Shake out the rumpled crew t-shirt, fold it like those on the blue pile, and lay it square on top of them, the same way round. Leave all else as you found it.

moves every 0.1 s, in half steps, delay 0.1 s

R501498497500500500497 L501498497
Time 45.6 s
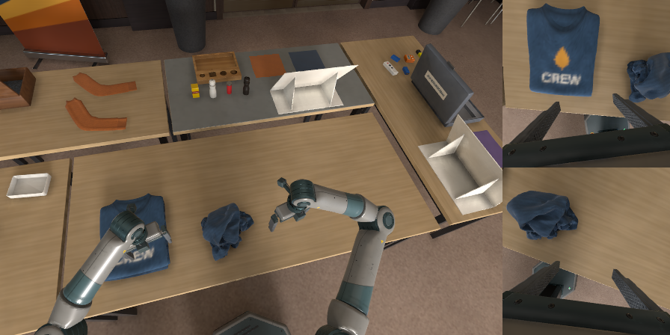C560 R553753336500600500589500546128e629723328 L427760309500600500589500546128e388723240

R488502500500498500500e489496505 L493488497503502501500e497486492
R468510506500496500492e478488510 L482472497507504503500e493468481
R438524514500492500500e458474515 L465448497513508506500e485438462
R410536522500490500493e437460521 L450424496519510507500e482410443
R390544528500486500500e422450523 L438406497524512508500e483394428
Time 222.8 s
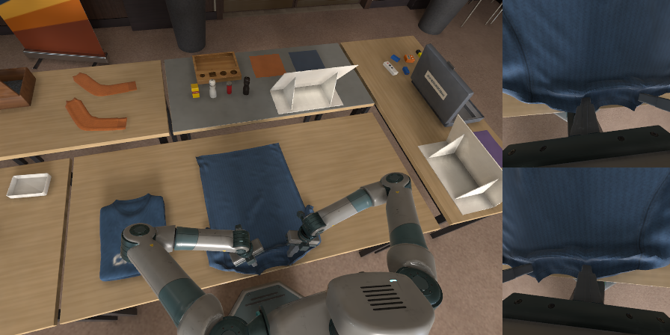C560 R566810316481596478598520503000e655720359 L527809305528596489588480544000e428720304

hold
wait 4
R501500497
L501500497
R501502497 L501502497
R499502498
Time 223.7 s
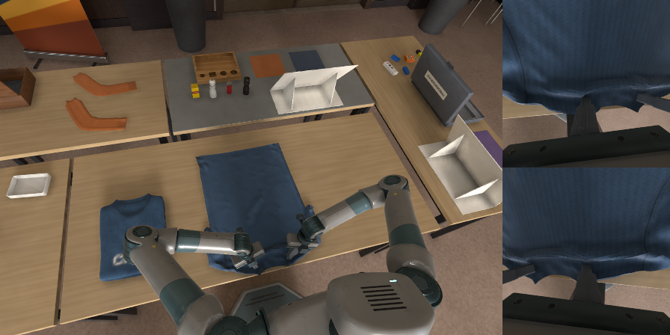C560 R566812315481596478598520502000e654723358 L528812304528596489588480544000e429723303

R498504497 L502502499
L502502499
R501502497 L502502499
R501500497 L502504499
hold
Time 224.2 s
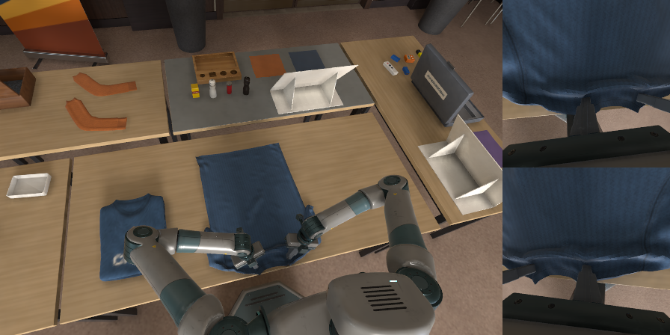C560 R565812315481596478598520502000e654724358 L528812304528596489588480544000e429724303

L502502496
R503502493 L502502492
R504502488 L501502487
R506500484 L502500485
R508500483 L500500481
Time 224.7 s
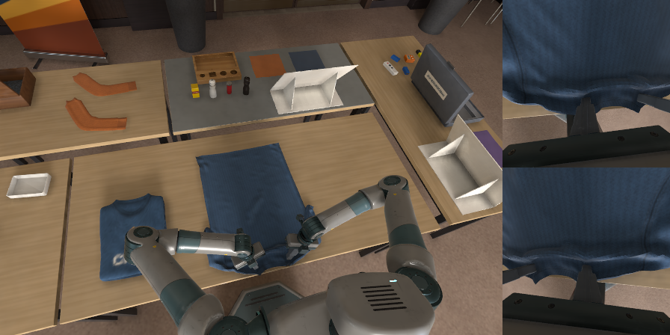C560 R566812314481596479598520503000e654724358 L528812303528596490588480544000e429724303

R508500483 L500500481
R508500483 L500500481
R508500483 L500500481
R506500484 L503500482
R506500487 L502500485
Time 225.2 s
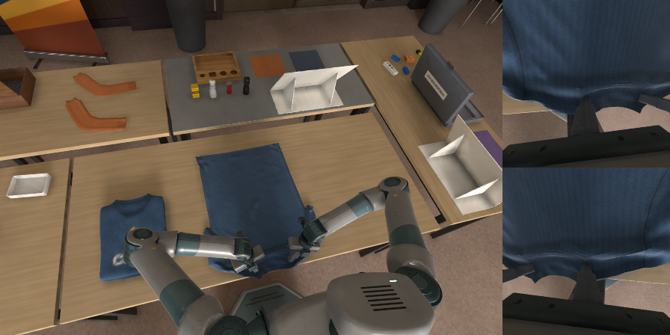C560 R567812311481596478598520503000e655725357 L528812300528596490588479544000e429725302

hold
hold
hold
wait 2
R501480497 L499478498
R501460502 L498456501
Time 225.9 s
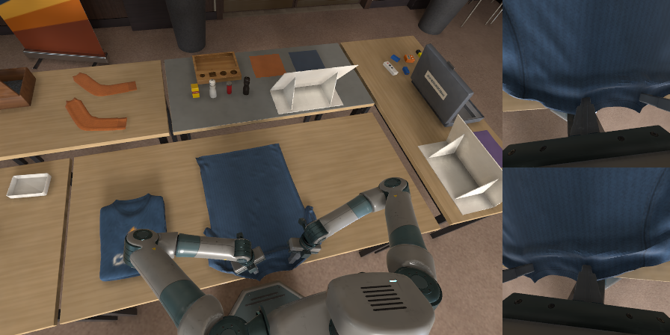C560 R568812310481596478598520502000e656726357 L528812299528596489588480544000e428726301

R501434521502498499500 L493430507501500502500
R502420544503496498514 L485418514502500503514
R501416573507492496509 L476418522504502507509
R501420592508488495503e498402530 L471422528504502510513e491426523
R501426602510484494500e497402528 L467426533505502511500
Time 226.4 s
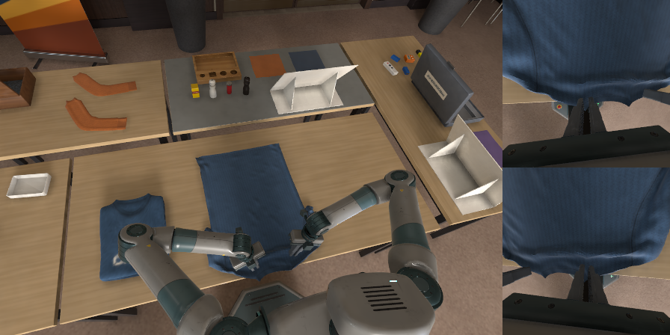C560 R568799318482596480598519505008e657716360 L526799301526596491588481543008e426718303

R500428607510484494508e496406524 L466428536503502512505
R499428610510484494500e493414519 L464430537503502512500
R500428612510486494505e500418514 L465432539505500511505
R503428612510486494500 L464432540505500511500
R502428615510486494504 L461434539505500511504
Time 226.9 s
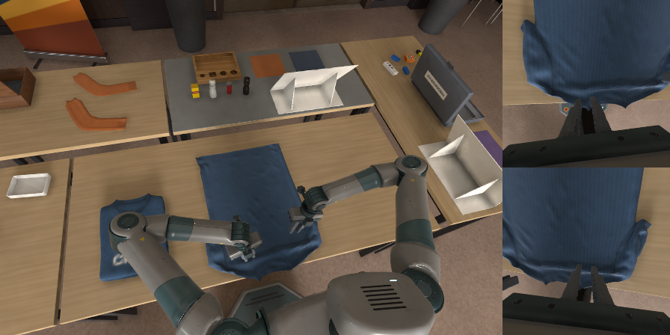C560 R568785339488598485598514517023e656698365 L519785309518598493590486542023e424704307

R504428614510486494500 L463432538505502511500
R505430615512486492505 L464432537505502511505
R504432614512486492500 L467432538505502511500
R501432613513484494505e483446506 L467432538503500512505e500460500
R500432612511484495500 L467432538503500512500
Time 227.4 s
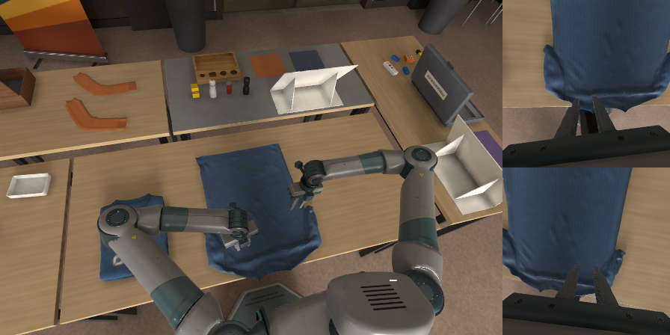C560 R568772362494599491596508527037e656686366 L512772317511599497591492541037e422691307

R501432613510484494505e488466503 L466432536505500511505e500430500
R501432613510486494500e475456506 L466432536505502511500
R502432610512486492500 L466434536505502511500
R502440596510488494500 L472442530504500510500
R500452574508490495500 L475454523503500508500
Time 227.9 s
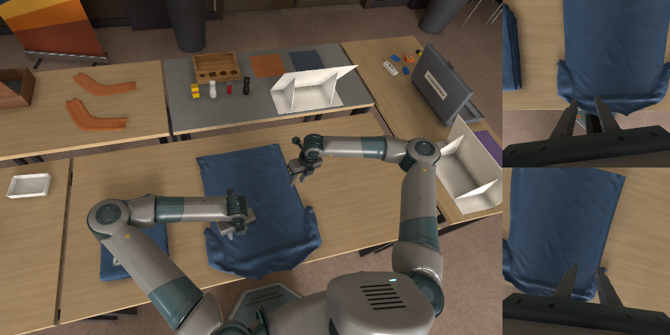C560 R569759385499600497593502537042e652677367 L505759325503600499592498540042e422678306

R501470547 L483470514
R501484523504498500505 L492484505502500503505
hold
L502496499501500502497
R502498499502500499497
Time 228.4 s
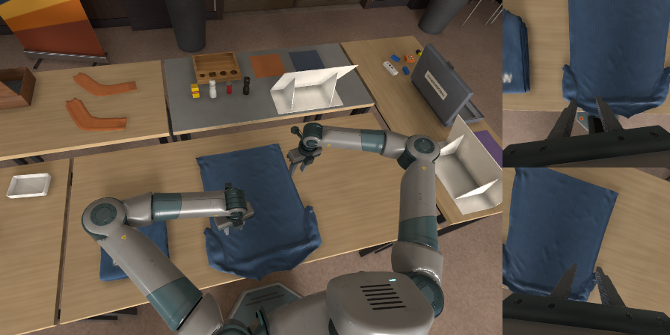C560 R568754393500600500591500540047e649673367 L502754327500600501591500540045e421673305

hold
hold
R501498497500500500500
hold
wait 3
B501499506
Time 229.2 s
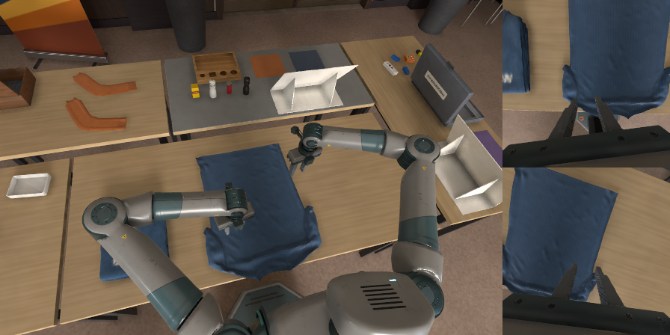C560 R569754393500600500591500541044e649673367 L502754327500600501592500540044e422673306

B502497516
B503494528
L499500498 B504492539
B506490549
B507488557
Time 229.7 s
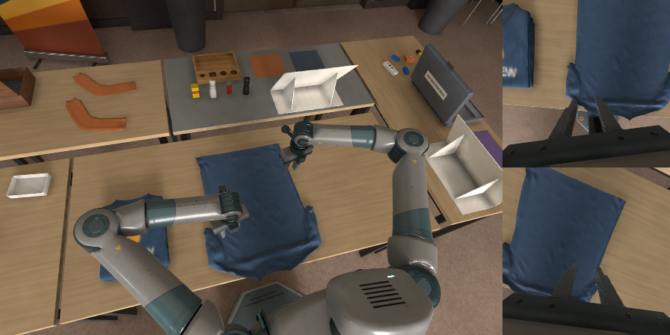C560 R558754394500600500588500548044e640673375 L497754324500600501588500547044e418673296

B507487565
B508486571
B509485575
B510484577
B509484578
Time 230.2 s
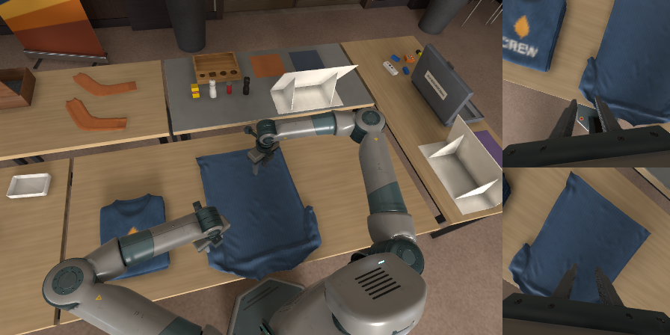C560 R524754394500600500574500568044e608673396 L482754311500600500574500568044e413673264

B509484578
B509485575
B509486570
B507488563
B506489555
